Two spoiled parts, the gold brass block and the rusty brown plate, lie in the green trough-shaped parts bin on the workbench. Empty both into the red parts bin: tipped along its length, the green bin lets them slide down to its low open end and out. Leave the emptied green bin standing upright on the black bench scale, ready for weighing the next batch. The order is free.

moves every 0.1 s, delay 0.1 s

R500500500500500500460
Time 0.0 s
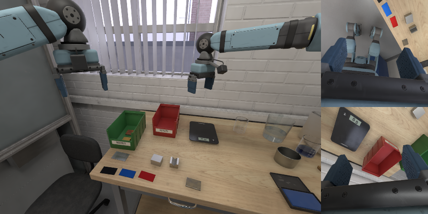C525 R543544386500600500415500447094e623491326 L444530342500600500585500553094e383520271

R504504497501497501500
R510511491503491503500
R515517487504487505500
R517520485505485506500
R516520486505486505500
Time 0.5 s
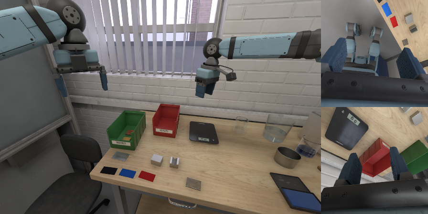C525 R549550381493600506426498433054e635504322 L444530342500600500585500553094e383520271

R514518487505487504500
R512517488504488503500
R511516490503489503500
R509515492503490502500
R508515492504491502500
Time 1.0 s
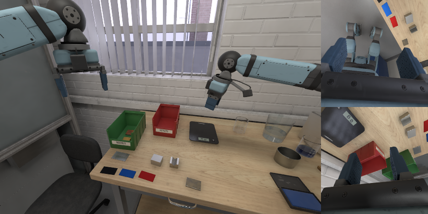C525 R555559375485598511442500418054e647532319 L444530342500600500585500553094e383520271

R507515493504491502500
R506517494504491502500
R505520495504490501500e493556495
R503522496505489501500e500533488
R497522500506487501500e501519490
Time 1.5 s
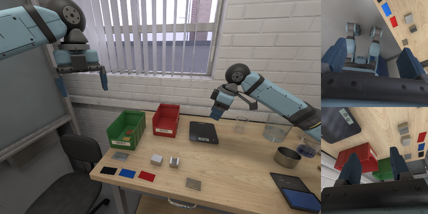C525 R558569372478596516459506409054e645571319 L444530342500600500585500553094e383520271

R489523507506485501500e499508497
R482520513506485501500e499492504
R479513515506487500500e500479509
R478507514506488500500
R479504513505489500500
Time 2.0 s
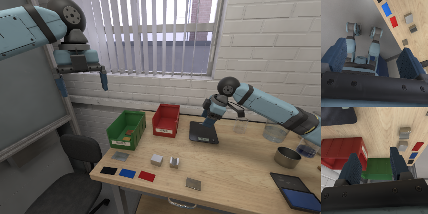C525 R548579378472594521487517402054e644566321 L444530342500600500585500553094e383520271

R480503514505489500500
R480503516505489500500
R477503515505488499500
R474502515505487498500
R471502517505485497500
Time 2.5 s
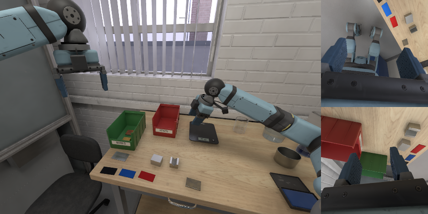C525 R535580387470593522511526404054e632576332 L444530342500600500585500553094e383520271

R467502519506483496500
R462502521506480495500
R457502522506478493500
R454503522505477492500
R453504521504476491500
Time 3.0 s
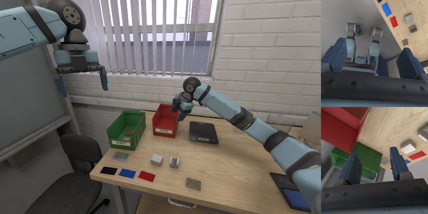C525 R515582398472594520547531417054e607584347 L444530342500600500585500553094e383520271

R453505519503475490500
R453505517502475489500
R452507515500475489500
R451508513499475489500
R453510510498476490500e451478515
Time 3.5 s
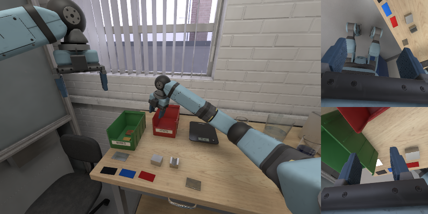C525 R489585407485598510585518451054e576580359 L444530342500600500585500553094e383520271

R456511508497477490500e454477511
R464510505496481492500
R470509502496484494500
R481507501498490496500
hold
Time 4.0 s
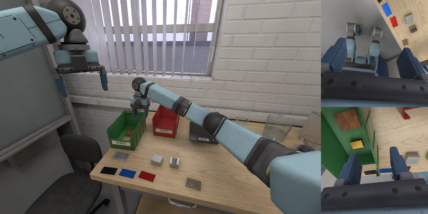C525 R470590409498600500598502481054e555572362 L444530342500600500585500553094e384520271

R500501500500499500500
R501500500
hold
R500508501
R500521501
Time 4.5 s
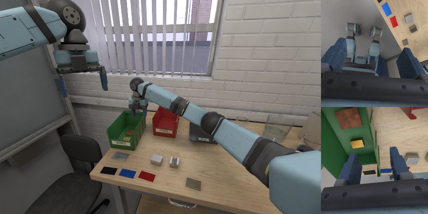C525 R470591410498600500598502482054e555573362 L444530342500600500585500553094e383520271

R500532500
R500537500
R500535500
R500530500
R500523500
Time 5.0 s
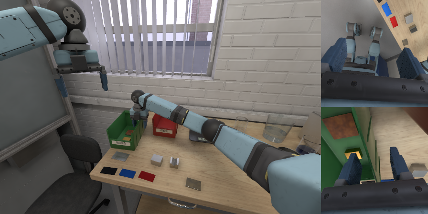C525 R470609410498600500598502482054e556581360 L444530342500600500585500553094e383520271

R500517500
R500510500
hold
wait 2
R500501500500500500460
R500501500500500500460
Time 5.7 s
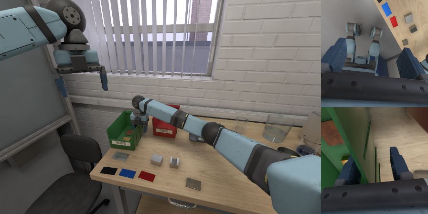C525 R470614410498600500598502482054e556583359 L444530342500600500585500553094e383520271

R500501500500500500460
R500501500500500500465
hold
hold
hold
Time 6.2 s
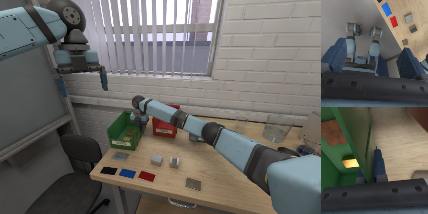C525 R470614410498600501598502482003e556583359 L444530342500600500585500553094e383520271

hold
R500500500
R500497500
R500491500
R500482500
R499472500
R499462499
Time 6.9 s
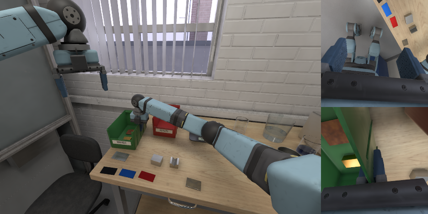C525 R470608410499600500598501482005e555580360 L444530342500600500585500553094e384520270

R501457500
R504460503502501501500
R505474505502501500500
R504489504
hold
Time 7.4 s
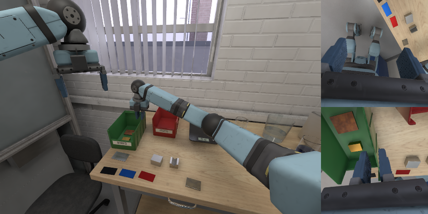C525 R472591411498600502598502481018e556573362 L444530342500600500585500553094e383520271

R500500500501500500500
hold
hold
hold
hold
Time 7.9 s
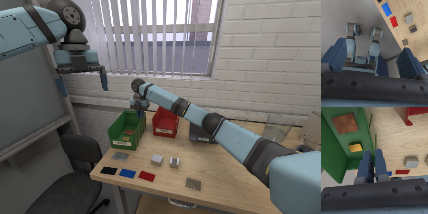C525 R471591411498600503598502481000e556573362 L444530342500600500585500553094e383520271

R500500500500500500540
R500500500500500500540
R500500500500500500540
R500500500500500500540
R500500500500500500521
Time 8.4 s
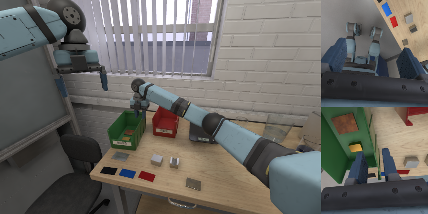C525 R471591411498600503598502481048e556573362 L444530342500600500585500553094e383520271

hold
R500504499499499500500
R498515498498499500500
R497526497498499500500
R498533498e503512497
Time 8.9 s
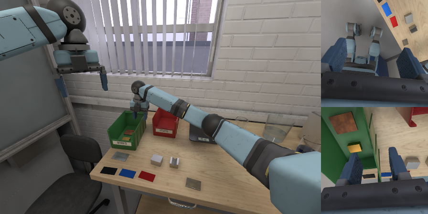C525 R471597410498600501598502483050e556576361 L444530342500600500585500553094e383520271

R499535500e504511497
R500531500
R500525499
R500518500
R500512500
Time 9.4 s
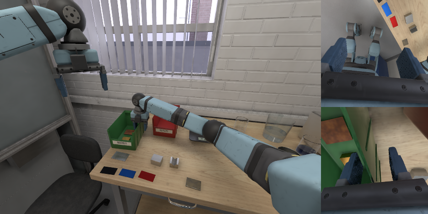C525 R471612410498600501598502483050e557581360 L444530342500600500585500553094e383520271

R500505500
hold
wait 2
R500501500500499500460
R500501500500499500460
R500501500500500500460
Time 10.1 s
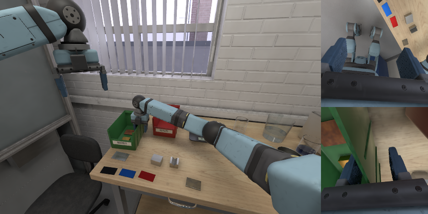C525 R470614410498600501599502484032e557582360 L444530342500600500585500553094e383520271

R500501500500500500468
hold
hold
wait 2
R501500500
R501495500
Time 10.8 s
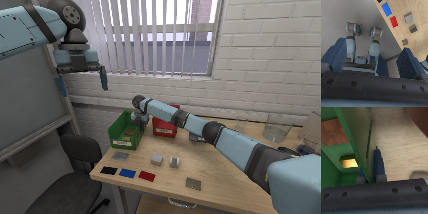C525 R471613410498600501599502484003e557582360 L444530342500600500585500553094e384520271

R501489500
R500480500
R498470500
R499459500
R501457501
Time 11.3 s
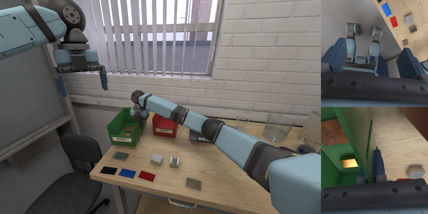C525 R471600410500600500599500484003e556577361 L444530342500600500585500553094e384520270

R504461504502501503500
R505471504503501502500
R503484502
hold
hold
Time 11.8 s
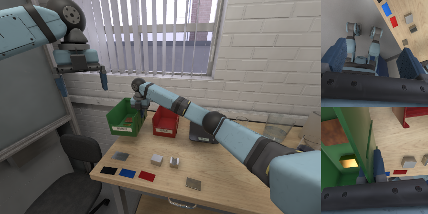C525 R473591411500600502598500483003e556572362 L444530342500600500585500553094e383520270

R507484506504500502500
R516470513508500502500
R524462518511501502500
R530462522513501500500
R534465526515501499500
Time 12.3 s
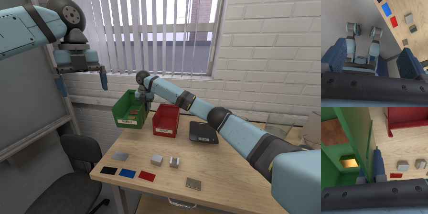C525 R484576421503598520598501482003e563565364 L444530342500600500585500553094e383520271

R537469528517501499500
R540475530517501499500
R541479531516501499500
R542484530516501499500
R543487529517501499500
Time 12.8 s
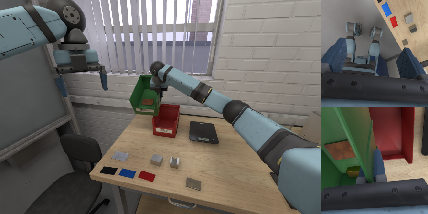C525 R505566436508589546598501481003e580559363 L444530342500600500585500553094e383520270

R545488528519502499500e537495493
R543489525518501498500
R540490519518501498500
R535492514518501498500
R529494509518501498500
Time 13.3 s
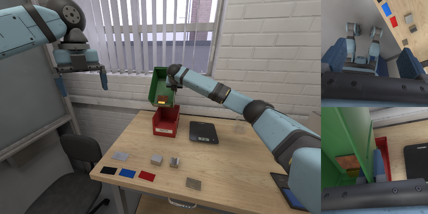C525 R528561449516567573598501478003e598558358 L444530342500600500585500553094e383519270

R523495507518500498500
R516496507518500498500
R511498508518500497500
R504500505518500497500
R501502502518500497500
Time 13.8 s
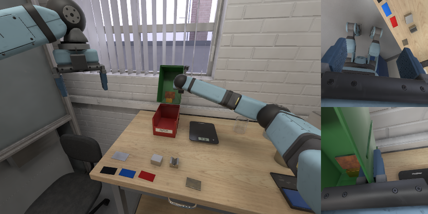C525 R536561453521534592597500478003e607561354 L444530342500600500585500553094e383519270

R499504499519499498500
R499505496519500498500
R498505493517500497500
R498503491516500497500
R497501490514500498500
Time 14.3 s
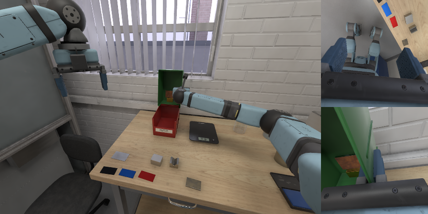C525 R535565451522504598598500478003e609566352 L444530342500600500585500553094e383519270

R498498490513500499500
R498496490513500499500
R498495490512500499500
R498495490511500499500
R498495491511500499500
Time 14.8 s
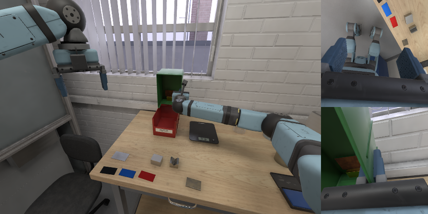C525 R534564446521483596598500479003e610568351 L444530342500600500585500553094e383519270

R498494491511500499500
R498494491510500499500
R498496490510500499500
R498496491511500500500
R498498491510500499500
